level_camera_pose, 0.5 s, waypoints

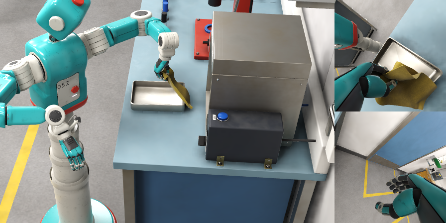R -247 1216 1121, 0 100 0, 67 0 -75, 34, tips 10 9 82, 14 52 83, 3 53 83, -8 53 80, -19 55 72. L 27 1218 1553, 48 88 -1, 88 -48 -2, 0, tips 10 -31 80, 15 -38 83, 3 -37 82, -8 -32 81, -18 -33 72. Camera 2215, 2 67 74, 100 -2 0
R438804530500600500567500425034t500500500i500500500m500500500r500500500l500500500 L507805638548588499588452498000t500500500i500500500m500500500r500500500l500500500

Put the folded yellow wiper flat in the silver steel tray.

Ri500499500r500499500 L493817638540591499591460498000t501488494i498510496m500504498
